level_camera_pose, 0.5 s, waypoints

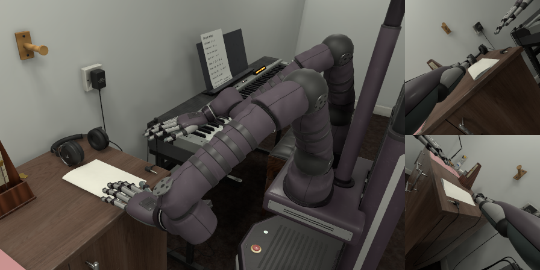R -53 605 971, -36 93 -3, -89 -35 -29, 32, tips 61 118 83, 27 159 110, 4 171 116, -18 161 111, -41 133 100. L -127 617 618, -32 91 27, 67 42 -61, 31, tips 61 -118 83, 27 -159 110, 4 -170 116, -18 -161 111, -41 -136 96. Camera 1409, 3 49 87, 100 -5 0
R487651493464593497411465471032t500500500i500500500m500500500r500500500l500500500 L468654405468591527567542439031t500500500i500500500m500500500r500500500l500500500

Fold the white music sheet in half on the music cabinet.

R487651493464593497411464471031i500499500l500503496 L475653400469591527567541438032t501501500i500501500l500500501
